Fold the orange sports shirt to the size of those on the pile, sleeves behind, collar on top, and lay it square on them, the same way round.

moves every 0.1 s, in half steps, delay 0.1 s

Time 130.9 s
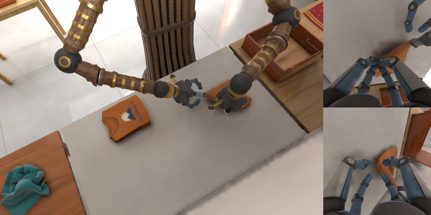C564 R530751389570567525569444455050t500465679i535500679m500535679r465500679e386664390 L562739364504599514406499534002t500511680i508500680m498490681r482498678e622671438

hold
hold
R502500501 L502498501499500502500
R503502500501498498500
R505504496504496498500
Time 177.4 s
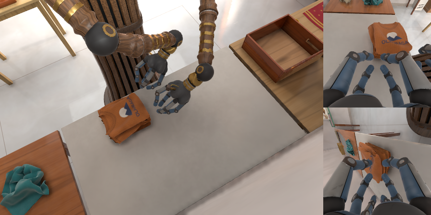C564 R455732399439564453579549463048t500466679i534500679m500534679r466500679e436624376 L478732362427561471433440543035t500527679i527500679m500472679r473500679e535652480

hold
hold
R494498501t500501500i499500500m500498500r502500500 L496498499t500503500i503500500m500498500r497500500
R490496500501500498500t500503499i495500498m500495499r504500499 L494498495501500498500t500505500i505500500m500496500r495500500
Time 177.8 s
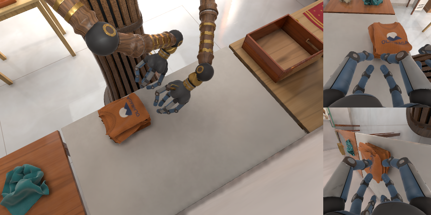C564 R455732399439564454579549463048t500466679i534500679m500534679r466500679e437623376 L478732362427561471433440543035t500527679i527500679m500472679r473500679e535652480

R487496498502500497500t500501500i499500500m500498500r501500500 L489496492502500497500
R481494496504500495500 L484494488504502495500m500497500
R475492496503500492500 L482494484506502495500
R471492496503500492500 L478492479508502493500
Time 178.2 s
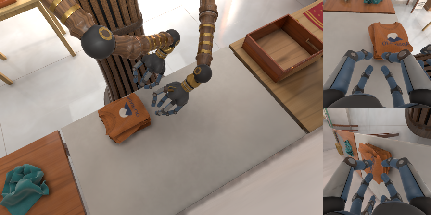C564 R452731398441567455580548464044t500468679i532500679m500531679r468500678e434623372 L476731360428564473432440542044t500532679i532500679m500468679r468500679e536652478

R468490493506502492500m500501500 L475492476509502492500
R463488493507502490500 L472492474510502490500
R459488492506500489500e464482451 L470490470510502490500
R457488491507500488500 L467488468510502490500
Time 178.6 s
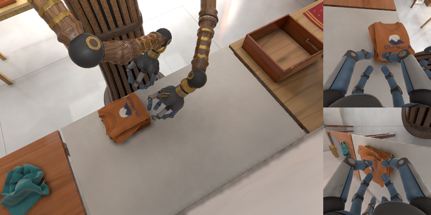C564 R445729397446573458584543466045t500468679i532500679m500532679r468500679e426621363 L471730354432570480429442539045t500532679i532500679m500468679r468500679e537651469

R454486491508502489500 L465488467513504490500e505486426
R452486491508502489500 L463490465514504488500e504482418
R450486490510500487500 L460488463514504488500e498482416
R447484488508500486500 L460488460512502487500e492480414
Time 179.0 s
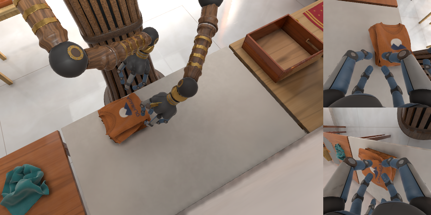C564 R436726394453580463588536468045t500468679i532500679m500532679r468500679e416617351 L464728347437577490425444535045t500532679i532500679m500468679r468500679e537648453

R446484489508502486500 L460488460512502487500e487476410
R446486489510502487500 L460488460514504488500e482474407
R446486489511500486500 L460486460514504488500e477470403
R446484489509500484500 L458486459512504487500e472466404
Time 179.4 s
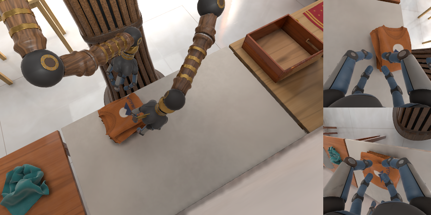C564 R424724392463587469591528470045t500468679i532500679m500532679r468500679e402612340 L455726338444583501421447531045t500532679i532500679m500468679r468500679e535643433

R447484491508502486500 L457488461512504487500e463464405
R448486489510502487500 L459488462514502488500
R450486490510500487500 L463488463512502487500
R450486490508500486500 L465488464511504488500
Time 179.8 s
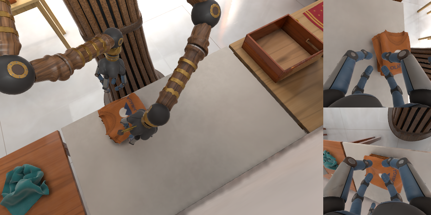C564 R413720389473593475594520472045t500468679i532500679m500532679r468500679e386605332 L447724329453587512417452527045t500532679i532500679m500468679r468500679e527636413

R453488493507500488500 L465490467511504488500
R456488492508500489500e398486489 L467490468511502488500
R465490494507500490500e369512505 L472492474509502492500
R470492497506502492500e358530524 L477492480508502493500
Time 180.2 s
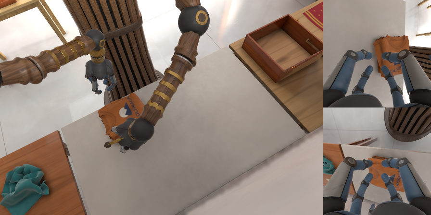C564 R404718387482597481595513473045t500468679i532500679m500532679r468500679e367600327 L440722321461590521414456525045t500532679i532500679m500468679r468500679e515628396

R474492498503502492500e360536538 L482492481505502494500
R478494496502500494500e366538550 L484494485505502494500
R481494498502500494500e373538560 L485494486506502495500
R482494497502500494500e378540574 L487494488505502496500
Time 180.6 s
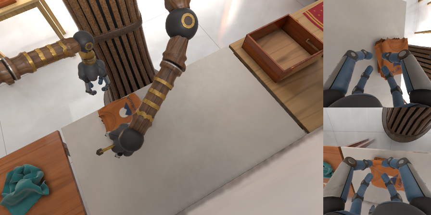C564 R398717386487598485596508473045t500468679i532500679m500532679r468500679e336608335 L435721317466590527412459524045t500532679i532500679m500468679r468500679e504623388

R484496498502500494500e384546588 L488494489504502495500
R488496499501500496500e401548596 L492494491502500497500
R492496501500500497500e422548594 L494496495501500498500
Re451538573 L498496499501500498500
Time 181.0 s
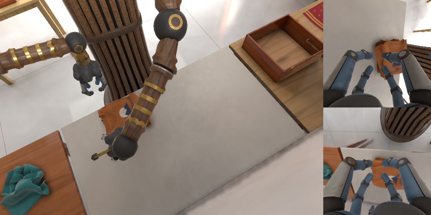C564 R394716385491599487596505473045t500468679i532500679m500532679r468500679e311618354 L433721314468590530411460524045t500532679i532500679m500468679r468500679e495619383

R502498501
L503498502
hold
hold
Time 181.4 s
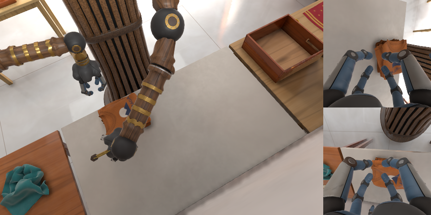C564 R394716385491599487596505473045t500468679i532500679m500532679r468500679e305622363 L433721314468590531411461524045t500532679i532500679m500468679r468500679e493618382

hold
Re495502506
R501498506e490514523 L502496507
R504498505e492514521
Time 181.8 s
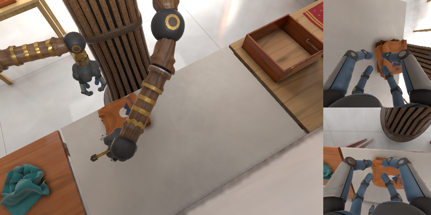C564 R394716385491599487596505473045t500468679i532500679m500532679r468500679e304623364 L432721314469590531411461524045t500532679i532500679m500468679r468500679e493618382

L504498505
hold
hold
R500500503
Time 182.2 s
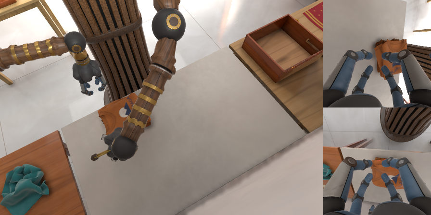C564 R395716385491599487596505473045t500468679i532500679m500532679r468500679e303625367 L433721314469590531411461524045t500532679i532500679m500468679r468500679e494618382

R500506503e498506499 L502504504e494504495
R500518503e498520499 L502516504e494516495
R500532503e500532497 L502530504e492532497
R500544503e501540498 L500542503e487540498
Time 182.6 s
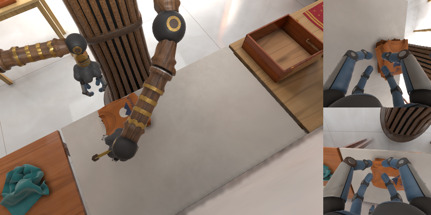C564 R394719385491599487596505473045t500468679i532500679m500532679r468500679e303627367 L433724314469590531411461524045t500532679i532500679m500468679r468500679e494620382

R500554503e502544501 L500552503e481542496
R503550502e502544501 L500550503e482540497
R502540504e500540500 L502540504e490540497
R502536504e498538499 L502536504e494538498
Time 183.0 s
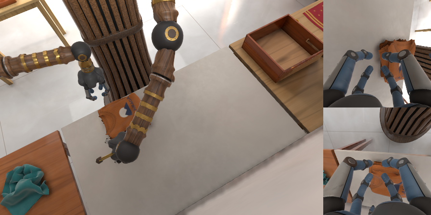C564 R395730385491599487596505473045t500468679i532500679m500532679r468500679e304637367 L433735314469590531411461524045t500532679i532500679m500468679r468500679e492630382

R500538503e498538499 L502536504e494538498
R500540503e500538497 L502538504e492538497
R500540503e500538497 L500538503e491538496
R502540501e500540500 L500538503e490540497
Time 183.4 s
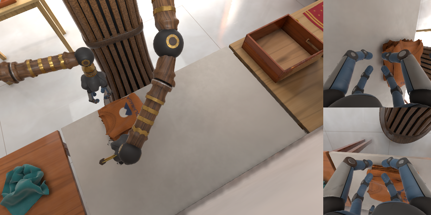C564 R394739386491599487596505473045t500468679i532500679m500532679r468500679e304646367 L433744314469590531411461524045t500532679i532500679m500468679r468500679e492639382

R502538501e500540500 L502538504e491538498
R500534503e498538499 L502534504e495536496
R502524504e497536498 L500522503e504534498
R500510503 L500510503e500520500
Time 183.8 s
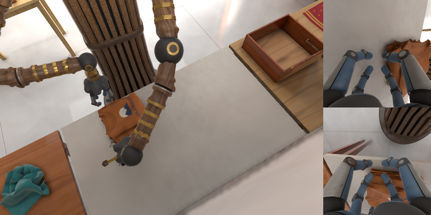C564 R394747385491599487596505473045t500468679i532500679m500532679r468500679e304655367 L433752314469590531411461524045t500532679i532500679m500468679r468500679e493648382

Le492502497
R500500503
hold
hold
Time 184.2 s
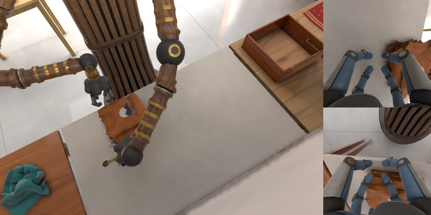C564 R394748386491599487596505473045t500468679i532500679m500532679r468500679e303657367 L433753314469590531411461524045t500532679i532500679m500468679r468500679e494650382

R502500501
L502500504
R500502500502500501500 L504500505
L504502505
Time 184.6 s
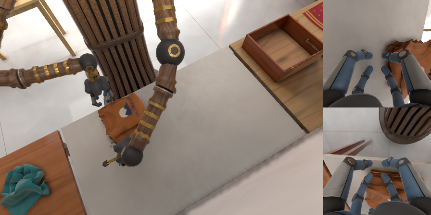C564 R394748385491599487596505473045t500468679i532500679m500532679r468500679e303657367 L433753314469590531411461524045t500532679i532500679m500468679r468500679e494650382

R499504502 L504504505
R498504499502500501500 L502504507
R498504499 L502504507
R500504500502502501500 L502504507
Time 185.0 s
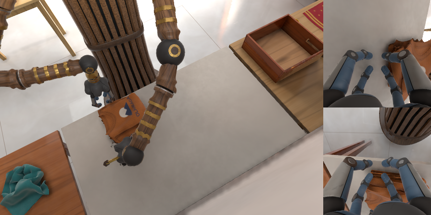C564 R394749385490599488596506473045t500468679i532500679m500532679r468500679e303657367 L433754315469590531411461524045t500532679i532500679m500468679r468500679e494651382

R500504500503502502500 L504504508
R500504497 L503504510
R500504497502500501500 L501502508
R500502497502500501500 L500500510
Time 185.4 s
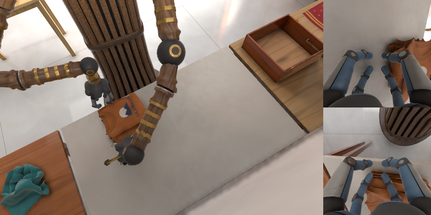C564 R394750384489599490596508472045t500468679i532500679m500532679r468500679e304657367 L434756316469590531411461524045t500532679i532500679m500468679r468500679e495652383

R500500497502500501500 L499498512
R501498496 L496498515
R502498494 L495496516
R504500495 L492496517
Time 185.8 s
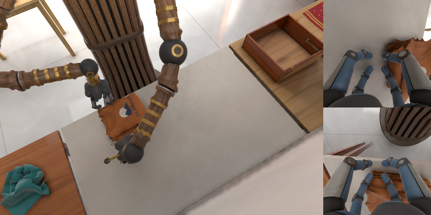C564 R394751383488599491596509472045t500468679i532500679m500532679r468500679e304657366 L433756318469590531411461524045t500532679i532500679m500468679r468500679e496653384

R502500497 L492496517
R502498497 L494494515
R504498495 L495492514
R504498495 L496494512
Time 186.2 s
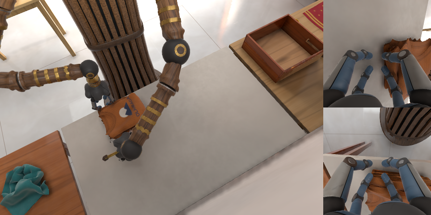C564 R394751381489599491596509472045t500468679i532500679m500532679r468500679e304657366 L431755321469590531411461524045t500532679i532500679m500468679r468500679e499655386

R504498498498500499500 L497494510
R504498498 L497492510
R504498498498500499500 L496492512
R502498497 L496492512
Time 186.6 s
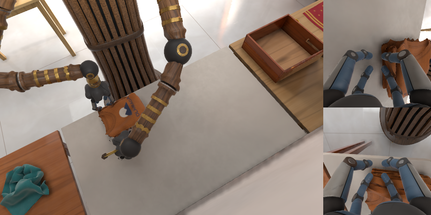C564 R395750380489599491596508472044t500468679i532500679m501531678r468500679e304657366 L430754322469590530411461524043t500531678i532500679m500468679r468500679e501655387

R502498497498500499500 L496494512
R504498498m498502501 L496496512t500502501
R504498498497500500500 L497496510t500503501
R504498498496500499500m498503502 L497496510r497502501
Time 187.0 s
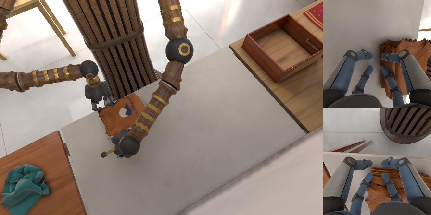C564 R395750379490599490596507472043t500468679i532500679m501530678r468499679e304656365 L430753324469590530411461524043t500530678i532500679m500468679r470499678e502656388

Rm497504502 L496498512r497502502
R502498497498500499500r500502501 L496498512t500504502
R502498497498500499500m496506502 L496498512t500505502r496502502
R504500498r499503501 Lr495502502
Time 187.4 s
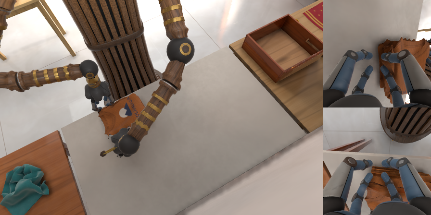C564 R395750379491599488596506473042t500468679i532500679m503529678r468498679e304656365 L429752325468590530411461523043t500530678i532500679m500468679r470499678e503656388

R504500498498500499500m495507502 L496500509r494503502
Rm494508503r499504500 L496500509r493503503
Lr492503503
Rm493508503 Lt500500501r491504503
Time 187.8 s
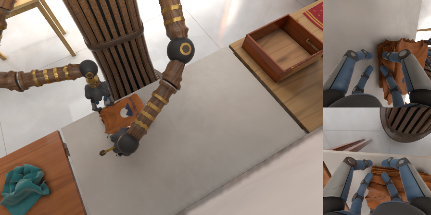C564 R395750379491599488596505473042t500468679i532500679m502530678r468498679e303656365 L429751325469590531411461524047t500534680i532500679m500468679r471499677e504656388

Rm493509503r498504500 Lt500499500r491504504
Rr498505500 Lr490504504
Rm493509503 Lt500499499r490504504
Rm493509503 Lr489504504
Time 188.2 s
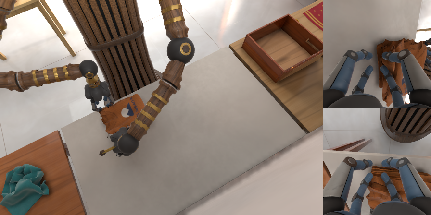C564 R395750379491599488596505473043t500468679i532500679m501531678r468499678e303656365 L429751325469590531411461524046t500534680i532500679m500468679r470499678e504656388

Rm493509503 Lt500499499
Rr499505501 Lr489504504
Rm493510503r499502501 Lr489504504
Rr500501501 Lr489504504
R504500498498500499500 Lr489504504
hold
Rr500501500 Lr489503503
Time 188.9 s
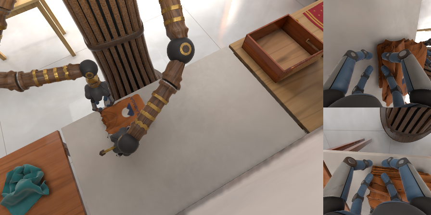C564 R395750378491599487596505473044t500468679i532500679m500532679r467501679e303656365 L429751325469590531411461524045t500533679i532500679m500468679r469500679e504656388

R503500500 L500500507r489503503
R503500502r500501500 L501498506r489503503
R502498504502502501500m495509502 L499496504
R499494504 L500492503r491502503
R499492504502500501500m497508502r500499500 L502490501
